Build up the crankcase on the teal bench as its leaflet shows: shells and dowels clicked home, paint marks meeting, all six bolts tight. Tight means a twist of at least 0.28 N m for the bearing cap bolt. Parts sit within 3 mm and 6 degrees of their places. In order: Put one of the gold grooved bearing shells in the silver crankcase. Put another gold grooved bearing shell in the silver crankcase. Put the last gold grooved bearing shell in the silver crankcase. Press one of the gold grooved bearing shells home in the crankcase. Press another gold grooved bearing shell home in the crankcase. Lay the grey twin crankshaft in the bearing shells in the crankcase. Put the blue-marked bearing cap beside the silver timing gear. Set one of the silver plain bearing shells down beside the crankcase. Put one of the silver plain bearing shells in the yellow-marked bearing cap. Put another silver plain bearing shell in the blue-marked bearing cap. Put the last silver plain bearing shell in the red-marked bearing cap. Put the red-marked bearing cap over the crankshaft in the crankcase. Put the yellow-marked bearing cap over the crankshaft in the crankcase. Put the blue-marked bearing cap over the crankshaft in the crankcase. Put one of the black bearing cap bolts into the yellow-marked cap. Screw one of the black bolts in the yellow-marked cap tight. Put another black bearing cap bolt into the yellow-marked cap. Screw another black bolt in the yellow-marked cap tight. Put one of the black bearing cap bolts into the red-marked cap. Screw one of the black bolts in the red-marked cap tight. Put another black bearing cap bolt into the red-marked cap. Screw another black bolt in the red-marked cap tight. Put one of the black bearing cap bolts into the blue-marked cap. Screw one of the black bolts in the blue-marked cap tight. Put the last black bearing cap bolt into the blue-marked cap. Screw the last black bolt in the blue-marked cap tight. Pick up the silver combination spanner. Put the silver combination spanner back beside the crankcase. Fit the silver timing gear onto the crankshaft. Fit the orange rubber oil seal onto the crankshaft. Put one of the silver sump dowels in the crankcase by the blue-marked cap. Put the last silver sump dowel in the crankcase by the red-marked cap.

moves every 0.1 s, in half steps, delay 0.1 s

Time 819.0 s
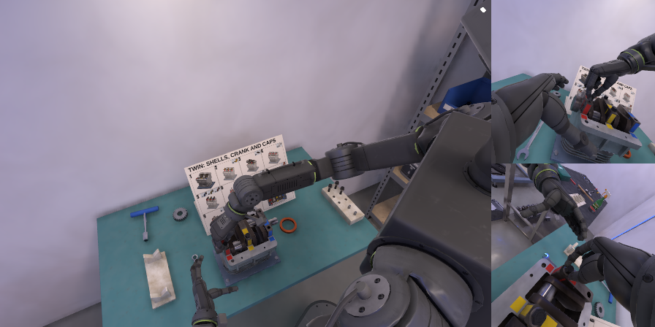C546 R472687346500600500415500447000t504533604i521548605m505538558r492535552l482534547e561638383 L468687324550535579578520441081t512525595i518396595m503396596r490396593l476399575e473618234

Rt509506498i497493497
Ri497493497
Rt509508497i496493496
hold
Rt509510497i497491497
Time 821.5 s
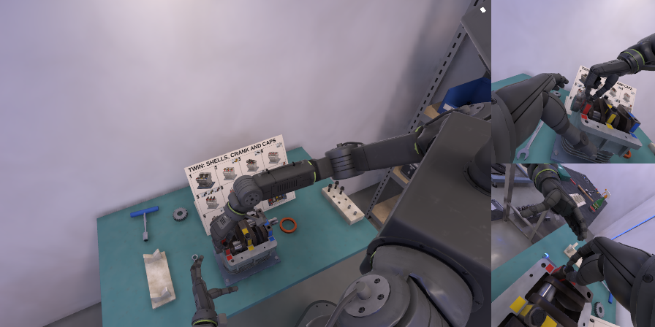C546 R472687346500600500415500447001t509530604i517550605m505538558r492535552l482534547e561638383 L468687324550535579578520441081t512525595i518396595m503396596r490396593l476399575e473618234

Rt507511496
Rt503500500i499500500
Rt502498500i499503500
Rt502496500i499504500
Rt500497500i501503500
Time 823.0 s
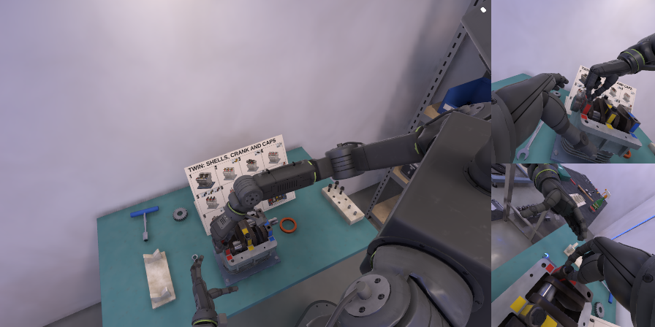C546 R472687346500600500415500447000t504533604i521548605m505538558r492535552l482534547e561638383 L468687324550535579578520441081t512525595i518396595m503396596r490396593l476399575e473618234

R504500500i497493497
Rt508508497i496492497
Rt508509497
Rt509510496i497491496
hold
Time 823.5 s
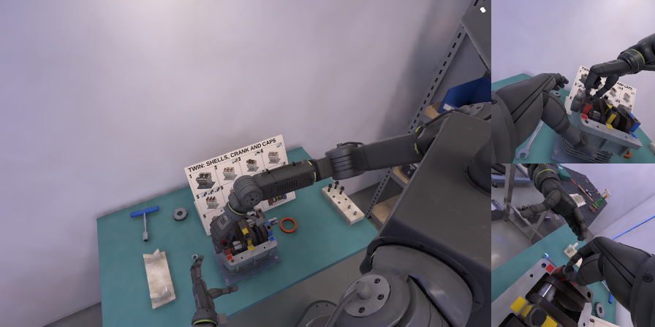C546 R472687346500600500415500447001t509530604i516550605m505538558r492535552l482534547e561638383 L468687324550535579578520441081t512525595i518396595m503396596r490396593l476399575e473618234

hold
Rt503499500i499501500
Rt502496500i499504500
Rt501496500i499504500
Rt497497500i503502500
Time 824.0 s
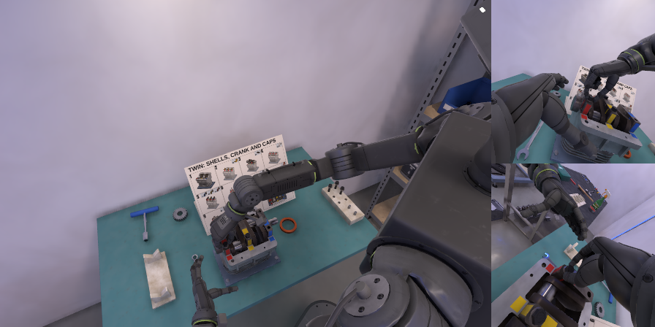C546 R472687346500600500415500447006t513527604i513554605m505538558r492535552l482534547e561638383 L468687324550535579578520441081t512525595i518396595m503396596r490396593l476399575e473618234

Rt492500500i508500500
Rt489504500i510496500
Rt492506500i508495500
Rt497507499i502494499
Rt504509499i497491498
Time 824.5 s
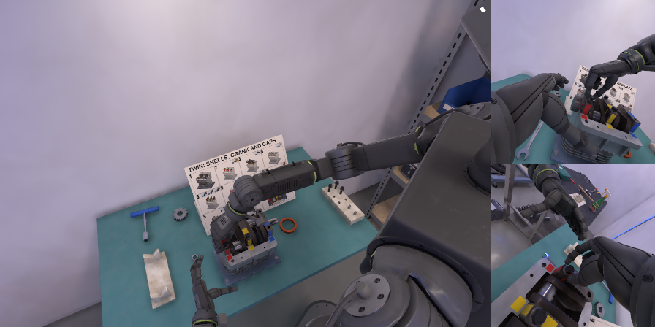C546 R472687346500600500415500447004t503528604i523552605m505538558r492535552l482534547e561638383 L468687324550535579578520441081t512525595i518396595m503396596r490396593l476399575e473618234

Rt508510498i495490497
Rt509507499i496493498
Rt509506499
Ri497493497
Rt509507498i497493497
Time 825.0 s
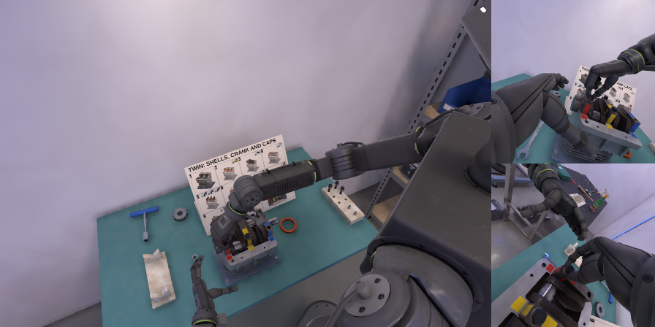C546 R472687346500600500415500447000t506532604i520548605m505538558r492535552l482534547e561638383 L468687324550535579578520441081t512525595i518396595m503396596r490396593l476399575e473618234

Rt509508497i496493497
hold
Rt509510496i497491496
hold
hold
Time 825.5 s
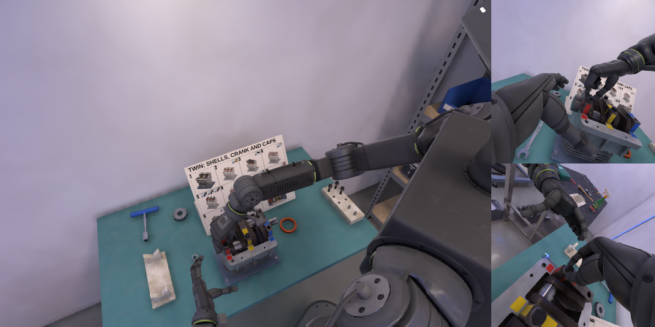C546 R472687346500600500415500447002t510530604i515551605m505538558r492535552l482534547e561638383 L468687324550535579578520441081t512525595i518396595m503396596r490396593l476399575e473618234

Rt503500500i498500500
Rt502497500i498503500
Rt502496500i499504500
Rt499497500i502503500
Rt494499500i506501500
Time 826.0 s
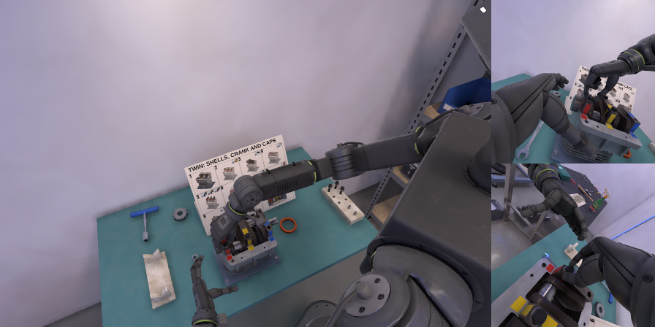C546 R472687346500600500415500447007t514526604i513554605m505538558r492535552l482534547e561638383 L468687324550535579578520441081t512525595i518396595m503396596r490396593l476399575e473618234

Rt489503500i509498500
Rt489505500i509495500
Rt495506499i505494499
Rt502508499i499492499
Rt507510498i495490497
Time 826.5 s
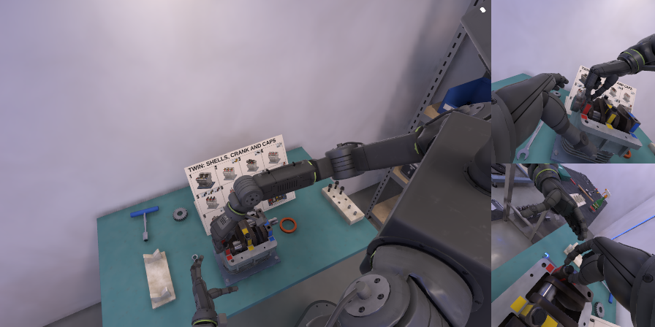C546 R472687346500600500415500447002t502530604i524551605m505538558r492535552l482534547e561638383 L468687324550535579578520441081t512525595i518396595m503396596r490396593l476399575e473618234

Rt508510498i495490497
Rt509506499i496494498
Rt509506499
hold
Rt509508498i497493497
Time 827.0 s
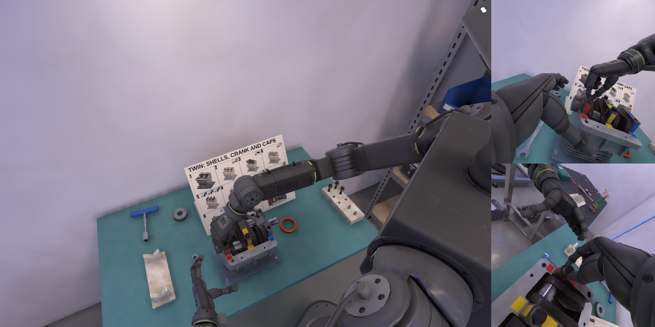C546 R472687346500600500415500447000t506531604i520549605m505538558r492535552l482534547e561638383 L468687324550535579578520441081t512525595i518396595m503396596r490396593l476399575e473618234

Rt509509497i497492497
Rt509509496i496492496
Rt508510496i497491496
hold
Rt506511496i500490497
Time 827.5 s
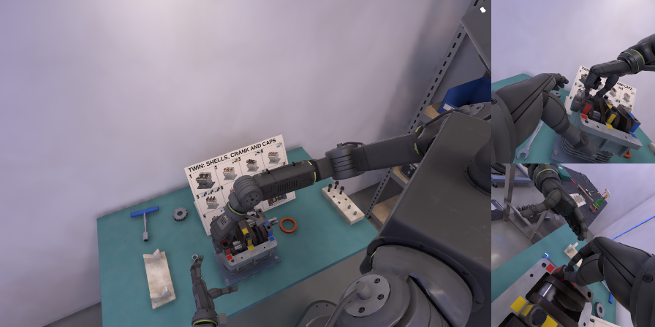C546 R472687346500600500415500447002t511530604i514551605m505538558r492535552l482534547e561638383 L468687324550535579578520441081t512525595i518396595m503396596r490396593l476399575e473618234

Rt502498500i499502500
Rt502495500i499505500
Rt500496500i500504500
Rt495498500i504502500
Rt490501500i508498500
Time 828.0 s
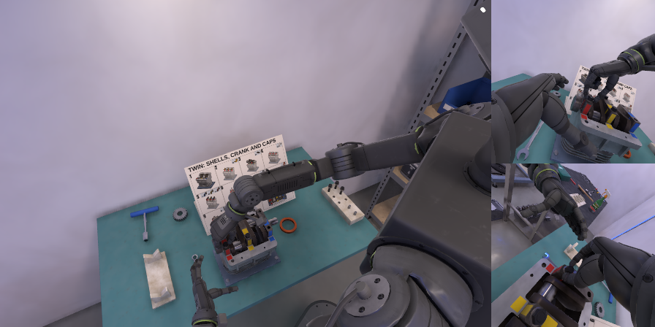C546 R472687346500600500415500447008t514526604i513555605m505538558r492535552l482534547e561638383 L468687324550535579578520441081t512525595i518396595m503396596r490396593l476399575e473618234

Rt489504500i510496500
Rt493506499i507494499
Rt500508499i502493499
Rt506510499i497491498
Rt508510498i495490497
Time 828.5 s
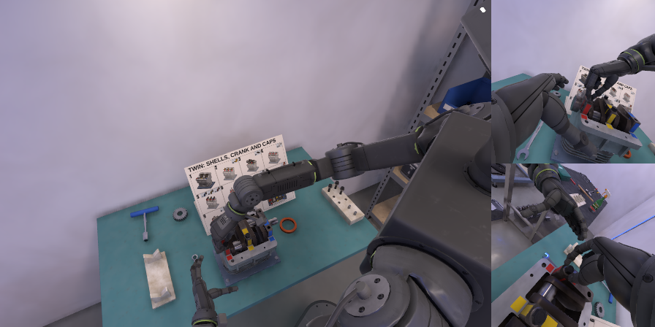C546 R472687346500600500415500447000t503532604i523548604m505538558r492535552l482534547e561638383 L468687324550535579578520441081t512525595i518396595m503396596r490396593l476399575e473618234

Rt509506499i496493498
R502500500i496494498
hold
Rt508507498i496493497
Rt509508497
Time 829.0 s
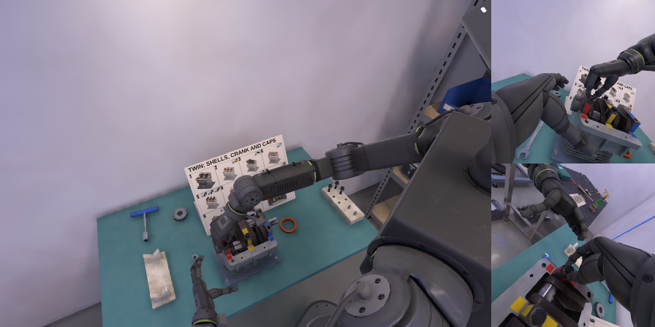C546 R472687346500600500415500447000t506531605i519549605m505538558r492535552l482534547e561638383 L468687324550535579578520441081t512525595i518396595m503396596r490396593l476399575e473618234

Rt509509497i497492497
Rt508510496i497491496
Rt507511496
Rt506511496
Rt502500500i499501500
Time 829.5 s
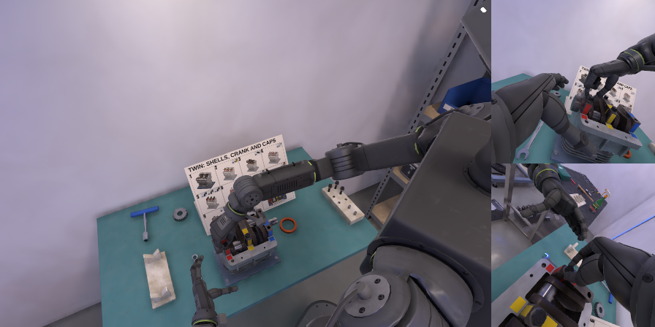C546 R472687346500600500415500447002t512529604i513551605m505538558r492535552l482534547e561638383 L468687324550535579578520441081t512525595i518396595m503396596r490396593l476399575e473618234

Rt501496500i499504500
Ri500504500
Rt497497500i502503500
Rt493500500i507500500
Rt489503500i510497500
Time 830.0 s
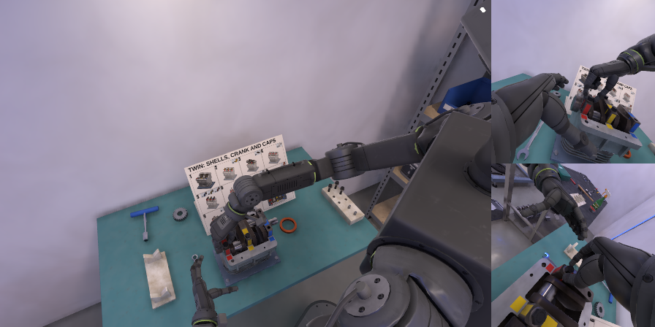C546 R472687346500600500415500447008t513526604i513555605m505538558r492535552l482534547e561638383 L468687324550535579578520441081t512525595i518396595m503396596r490396593l476399575e472618234

Rt490505500i509495500
Rt496507499i503494499
Rt504509498i498492498
Rt508511498i495490497
Rt509506499
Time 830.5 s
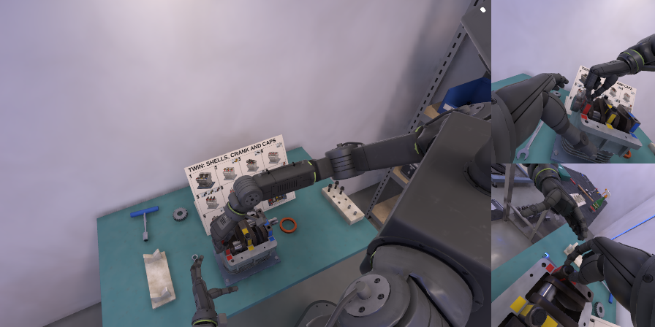C546 R472687346500600500415500447000t504533604i522548604m505538558r492535552l482534547e561638383 L468687324550535579578520441081t512525595i518396595m503396596r490396593l476399575e472618234

hold
Rt509506499i497494498
Ri496493497
Rt509507498
Rt509508497i496492497
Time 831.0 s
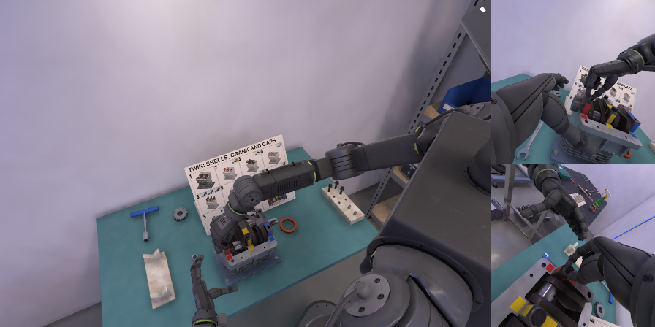C546 R472687346500600500415500447000t506532604i519549605m505538558r492535552l482534547e561638383 L468687324550535579578520441081t512525595i518396595m503396596r490396593l476399575e473618234

hold
Rt509510496
hold
Rt504500500i498501500
Rt503498500i498503500
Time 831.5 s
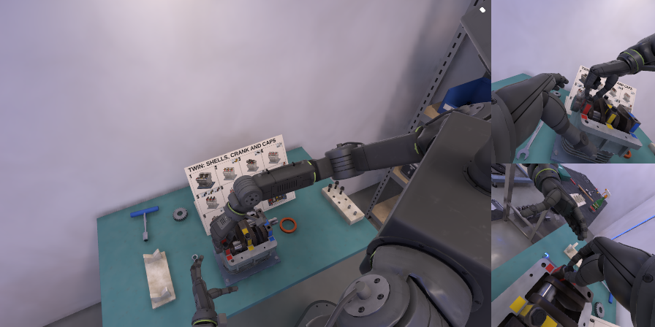C546 R472687346500600500415500447002t511529604i515551605m505538558r492535552l482534547e561638383 L468687324550535579578520441081t512525595i518396595m503396596r490396593l476399575e473618234

Rt503496500i498505500
Rt500497499i500503499
Rt495499499i505501499
Rt490502500i509498500
Rt489505500i510496500
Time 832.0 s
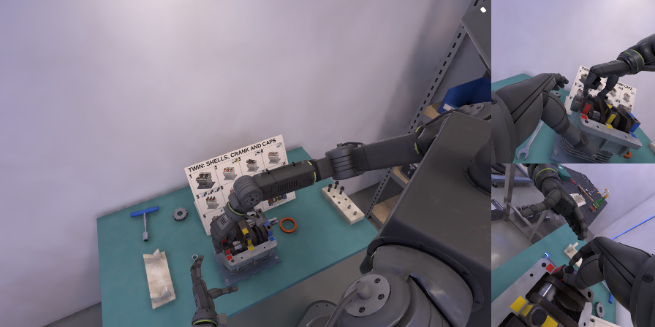C546 R472687346500600500415500447008t511526604i516555604m505538558r492535552l482534547e561638383 L468687324550535579578520441081t512525595i518396595m503396596r490396593l476399575e473618234

Rt493506500i506494500
Rt500508500i500493499
Rt507510499i496490498
Rt509510498i495490497
Rt509506499i496493498
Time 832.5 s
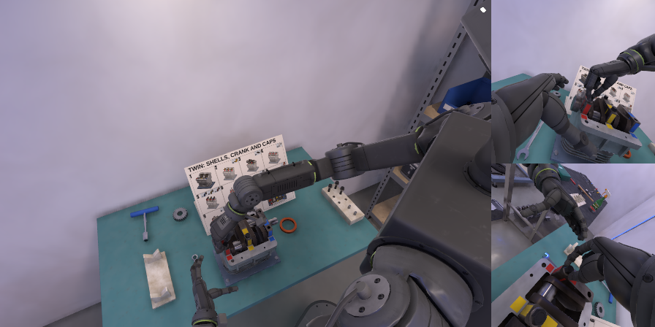C546 R472687346500600500415500447000t504533604i522548604m505538558r492535552l482534547e561638383 L468687324550535579578520441081t512525595i518396595m503396596r490396593l476399575e473618234

hold
Rt509506498i497493497
Ri496493496
Rt509508497
Ri496492497
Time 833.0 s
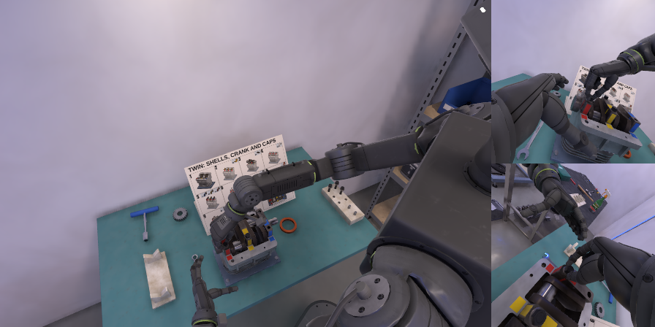C546 R472687346500600500415500447000t507531604i518550605m505538558r492535552l482534547e561638383 L468687324550535579578520441081t512525595i518396595m503396596r490396593l476399575e473618234

Rt508509496i497491497
Rt507510496
hold
Rt502498500i499501500
Rt502495500i500504500
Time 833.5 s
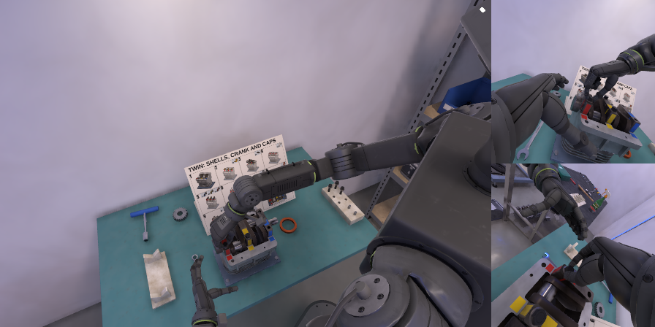C546 R472687346500600500415500447002t513530604i513551605m505538558r492535552l482534547e561638383 L468687324550535579578520441081t512525595i518396595m503396596r490396593l476399575e473618234

Rt501496500i500504500
Rt496498500i503503500
Rt491501500i507500500
Rt489504500i510496500
Rt492506500i508494500
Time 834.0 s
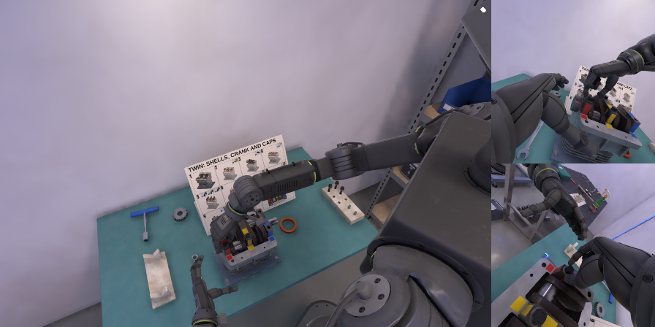C546 R472687346500600500415500447008t510526604i516555605m505538558r492535552l482534547e561638383 L468687324550535579578520441081t512525595i518396595m503396596r490396593l476399575e473618234

Rt498507499i503494499
Rt504509499i497492498
Rt508510498i495490497
Rt509506499i496493498
Rt509506499
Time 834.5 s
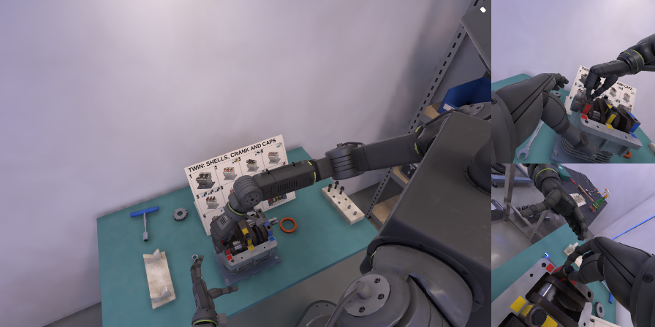C546 R472687346500600500415500447000t504533604i521548605m505538558r492535552l482534547e561638383 L468687324550535579578520441081t512525595i518396595m503396596r490396593l476399575e473618234

Ri497493497
Rt508507498i496493497
R504500500t509508497
Ri496492497
Rt509509496
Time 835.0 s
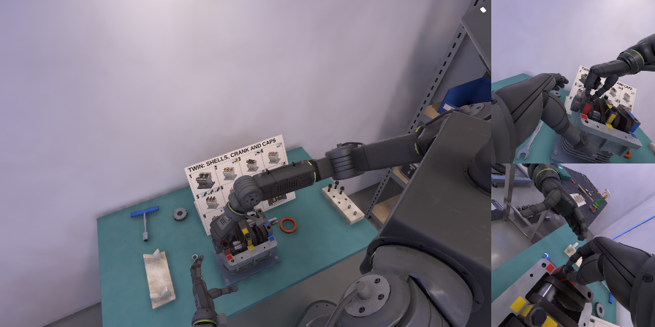C546 R472687346500600500415500447000t507531604i518550605m505538558r492535552l482534547e561638383 L468687324550535579578520441081t512525595i518396595m503396596r490396593l476399575e473618234

Ri497491496
Rt507511496
Rt504500500i499501500
Rt502497500i499503500
Rt502496500i500504500
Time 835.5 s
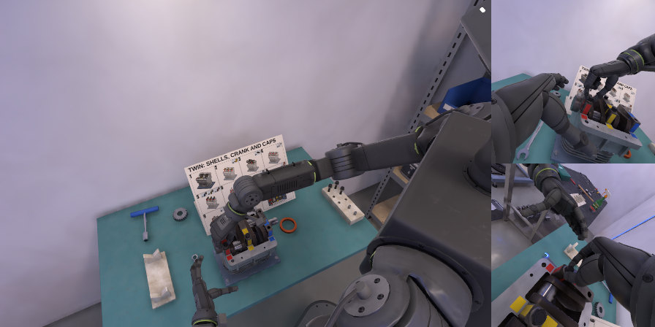C546 R472687346500600500415500447004t513529604i513552605m505538558r492535552l482534547e561638383 L468687324550535579578520441081t512525595i518396595m503396596r490396593l476399575e472618234

Rt498497500i501503500
Rt493499500i506501500
Rt489503500i509498500
Rt490505500i510495500
Rt495506499i505494499
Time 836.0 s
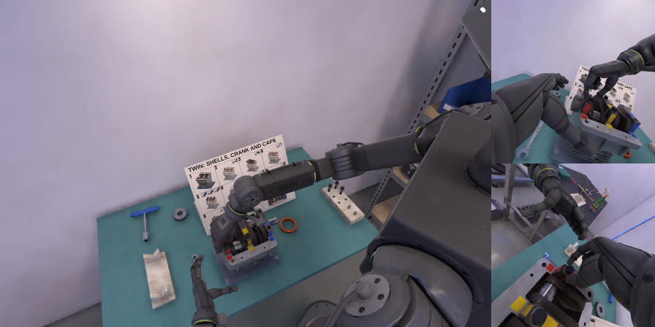C546 R472687346500600500415500447006t505527604i520554605m505538558r492535552l482534547e561638383 L468687324550535579578520441081t512525595i518396595m503396596r490396593l476399575e473618234

Rt502508499i499492498
Rt507510498i495490497
Rt508510498i495490497
Rt509506499i497494498
Ri497494498
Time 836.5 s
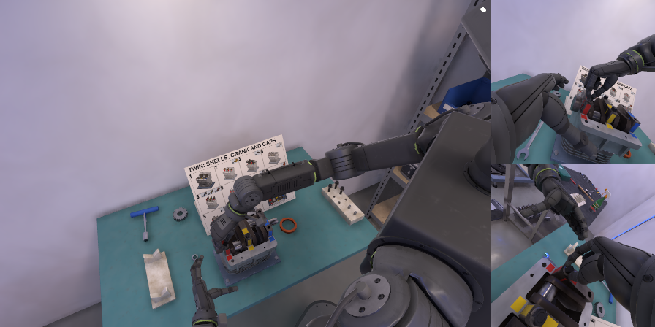C546 R472687346500600500415500447000t504533604i521547604m505538558r492535552l482534547e561638383 L468687324550535579578520441081t512525595i518396595m503396596r490396593l476399575e473618234

Rt509506498
Rt509507498i496493497
Rt509508497
Rt509509497i496492497
hold
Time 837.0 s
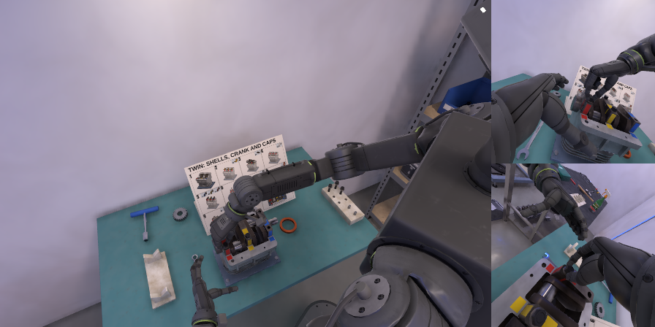C546 R472687346500600500415500447001t508530604i517550605m505538558r492535552l482534547e561638383 L468687324550535579578520441081t512525595i518396595m503396596r490396593l476399575e473618234

hold
Rt506511496
Rt503498500i499502500
Rt503495500i499505500
Rt501496500
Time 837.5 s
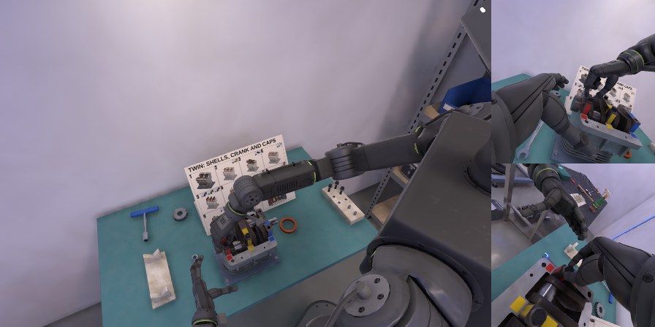C546 R472687346500600500415500447004t513528605i514552605m505538558r492535552l482534547e561638383 L468687324550535579578520441081t512525595i518396595m503396596r490396593l476399575e473618234

Rt496498499i504502499
Rt490502500i508499500
Rt489504500i510496500
Rt493506500i507494500
Rt499507499i501493499
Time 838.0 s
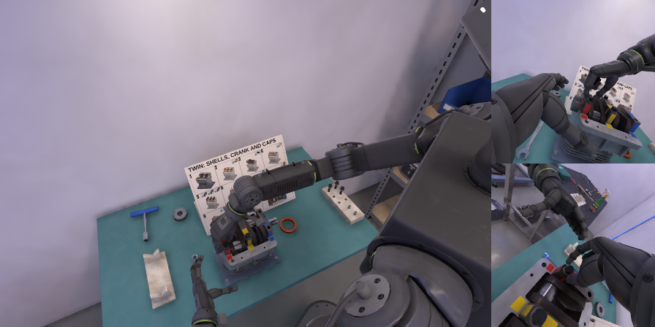C546 R472687346500600500415500447005t504528604i523553605m505538558r492535552l482534547e561638383 L468687324550535579578520441081t512525595i518396595m503396596r490396593l476399575e473618234

Rt505510499i496491498
Rt508510498i495490497
Rt509506499i496493498
Rt509506499
Rt509506498i497493497
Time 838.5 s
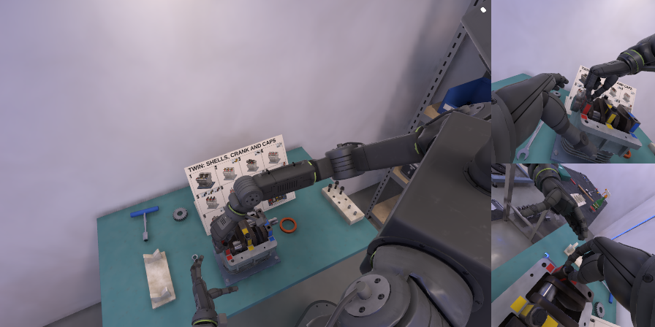C546 R472687346500600500415500447000t505532604i521548605m505538558r492535552l482534547e561638383 L468687324550535579578520441081t512525595i518396595m503396596r490396593l476399575e473618234

Ri496493497
Rt508508497
Rt508509497i496492497
Rt508510496
hold
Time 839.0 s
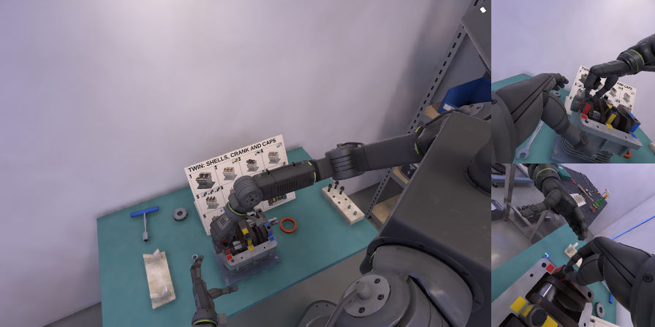C546 R472687346500600500415500447002t509530604i516551605m505538558r492535552l482534547e561638383 L468687324550535579578520441081t512525595i518396595m503396596r490396593l476399575e473618234

Rt507511496
Rt503499500i499501500
Rt502496500i498504500
Rt501496500i498504500
Rt498497499i502503499
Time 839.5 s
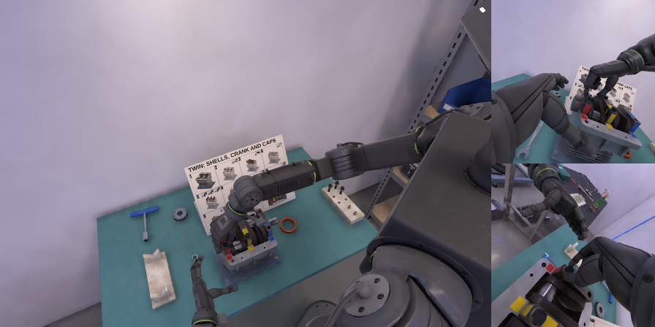C546 R472687346500600500415500447006t513527604i513554605m505538558r492535552l482534547e561638383 L468687324550535579578520441081t512525595i518396595m503396596r490396593l476399575e473618234

Rt493500500i507500500
Rt489503500i510497500
Rt490505500i509495500
Rt496507500i503494499
Rt503509499i498492498
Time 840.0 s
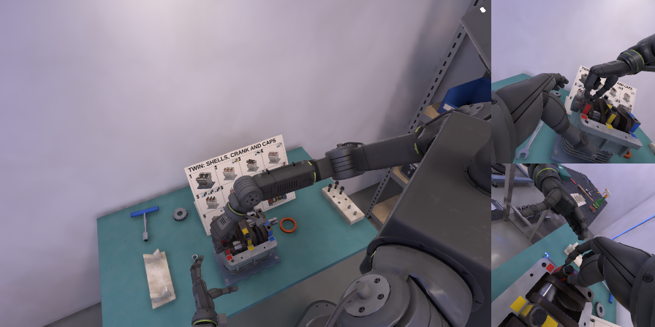C546 R472687346500600500415500447003t502529604i524551605m505538558r492535552l482534547e561638383 L468687324550535579578520441081t512525595i518396595m503396596r490396593l476399575e473618234

Rt508511498i495490497
Rt510507499
hold
Ri497493498
Rt508507498i496493497
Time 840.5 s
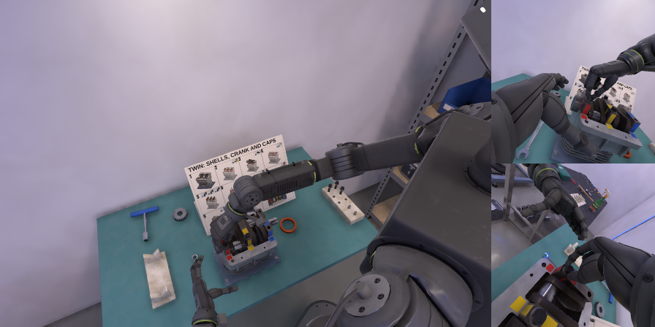C546 R472687346500600500415500447000t506532604i521548605m505538558r492535552l482534547e561638383 L468687324550535579578520441081t512525595i518396595m503396596r490396593l476399575e473618234

Rt509508497
Ri496492497
hold
Rt508510496i497491496
hold
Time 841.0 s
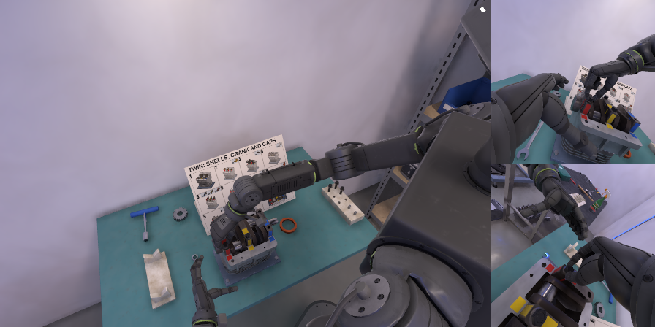C546 R472687346500600500415500447002t509530605i516551605m505538558r492535552l482534547e561638383 L468687324550535579578520441081t512525595i518396595m503396596r490396593l476399575e473618234

Rt503500500i498500500
Rt502497500i499503500
Rt502496500i500504500
Rt500497499i501503499
Rt494499500i505501500
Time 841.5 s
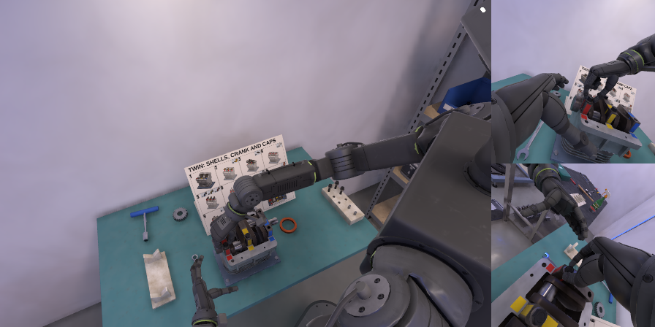C546 R472687346500600500415500447007t514526604i513554605m505538558r492535552l482534547e561638383 L468687324550535579578520441081t512525595i518396595m503396596r490396593l476399575e473618234

Rt490502500i509498500
Rt489505500i510496500
Rt494506500i506494500
Rt501508499i500493499
Rt507510499i496490498
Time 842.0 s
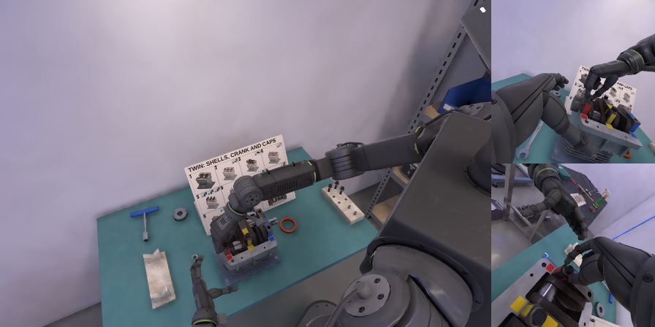C546 R472687346500600500415500447001t502530604i524550605m505538558r492535552l482534547e561638383 L468687324550535579578520441081t512525595i518396595m503396596r490396593l476399575e473618234

Rt508510498i495490497
Rt509506499i496493498
hold
Rt509506498i496493497
hold
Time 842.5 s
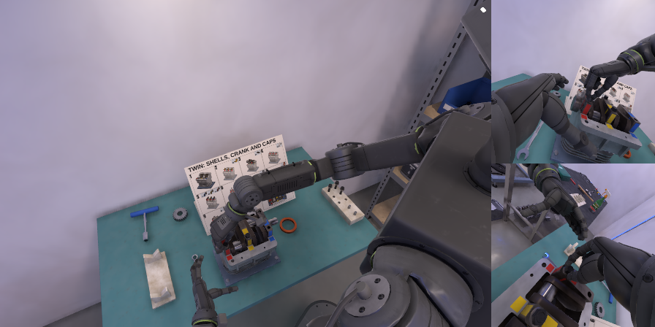C546 R472687346500600500415500447000t506532605i520548605m505538558r492535552l482534547e561638383 L468687324550535579578520441081t512525595i518396595m503396596r490396593l476399575e473618234

Rt509508497i496493496
hold
Rt508510496i497491496
Rt507511496
Ri499490497
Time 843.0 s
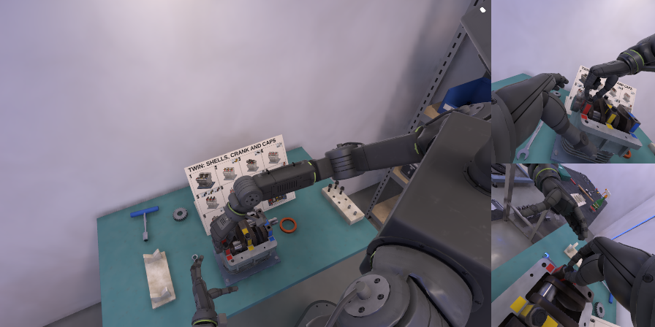C546 R472687346500600500415500447002t510530604i515551605m505538558r492535552l482534547e561638383 L468687324550535579578520441081t512525595i518396595m503396596r490396593l476399575e473618234

Rt502499500i499501500
Rt502496500i500504500
Rt501496500i500504500
R504500500t497497500i503503500
Rt491500500i507500500
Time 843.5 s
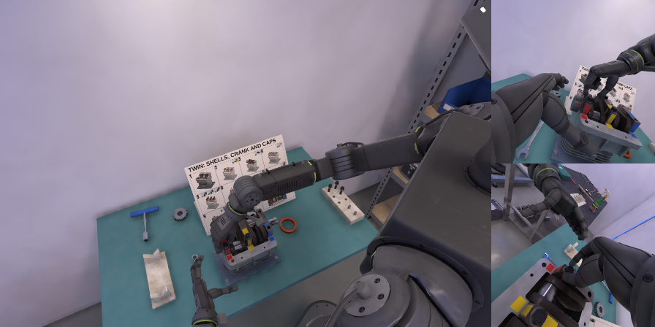C546 R472687346500600500415500447008t514526604i513555605m505538558r492535552l482534547e561638383 L468687324550535579578520441081t512525595i518396595m503396596r490396593l476399575e473618234

Rt489504500i510496500
Rt492506500i508494500
Rt498507499i503493499
Rt504509499i497491498
Rt508510498i495490497
